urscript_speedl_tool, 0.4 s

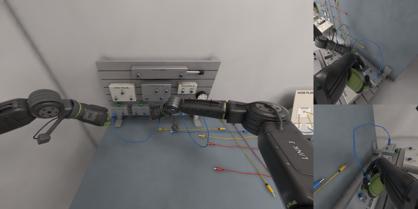R 16 470 486, 18 75 64, -96 26 -3, 3, tips 17 34 106, 18 58 108, 7 44 63, -10 43 56, -22 42 51. L -265 356 358, -24 64 73, -90 -42 7, 13, tips 17 -27 107, 17 -67 108, 6 -43 74, -10 -41 66, -21 -39 60. Base. Head 0 37. Camera 1449, 0 61 80, 100 0 0

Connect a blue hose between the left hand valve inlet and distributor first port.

speedl(in_tool([-0.010, -0.001, 0.006, 0.00, 0.00, 0.00]), a=5) # right
rq_move(255) # right
set_thumb([0.000, 0.000, 0.000]) # right
set_index([0.000, 0.000, 0.000]) # right
set_middle([0.000, 0.000, 0.000]) # right
set_ring([0.000, 0.000, 0.000]) # right
set_little([0.000, 0.000, 0.000]) # right
speedl(in_tool([0.000, 0.000, 0.000, 0.00, 0.00, 0.00]), a=5) # left
rq_move(220) # left
set_thumb([0.000, 0.000, 0.000]) # left
set_index([0.000, 0.000, 0.000]) # left
set_middle([0.000, 0.000, 0.000]) # left
set_ring([0.000, 0.000, 0.000]) # left
set_little([0.000, 0.000, 0.000]) # left
set_base([0.000, 0.000, 0.000])
set_head([0.00, 0.00])
